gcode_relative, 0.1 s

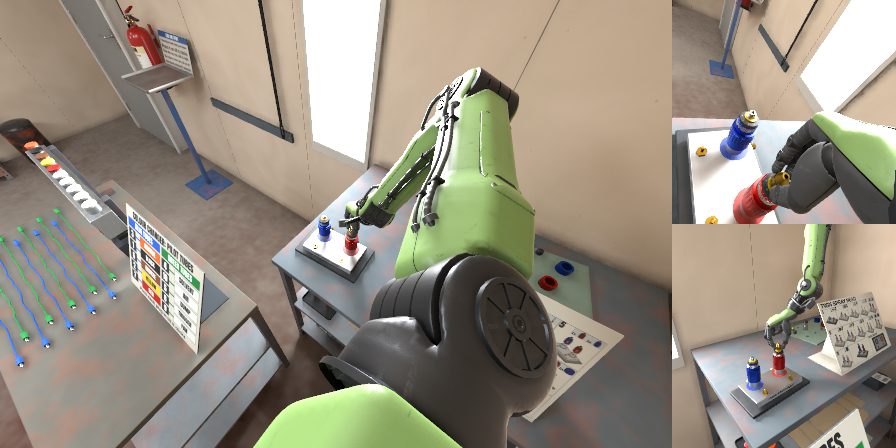R 378 -504 989, 5 3 -100, 76 -65 2, 13, tips 14 30 124, 24 57 125, 6 59 124, -10 42 57. Base. Head -52 50. Camera 97 -61 1633, 40 -51 -77, -79 -61 0

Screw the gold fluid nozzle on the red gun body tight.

G91 G1 X0.0 Y0.0 Z0.0 A0.3 B-0.3 C-0.6 S0.2
